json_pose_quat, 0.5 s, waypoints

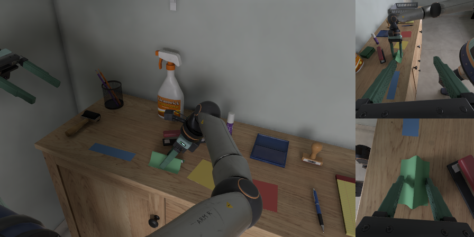R 561 -62 17, -3 51 -86, 100 5 -1, 46. L 385 183 284, 15 -87 -46, -98 -18 2, 80. Camera 2 -346 576, 77 34 -54, 42 -91 1
{"right": {"position": [0.561, -0.062, 0.017], "rotation": [0.194, -0.665, -0.699, -0.179], "gripper": 0.046}, "left": {"position": [0.385, 0.183, 0.284], "rotation": [0.338, 0.658, -0.545, 0.394], "gripper": 0.080}}

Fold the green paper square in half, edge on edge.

{"right": {"position": [0.560, -0.061, 0.027], "rotation": [0.191, -0.664, -0.700, -0.182], "gripper": 0.018}, "left": {"position": [0.386, 0.183, 0.284]}}
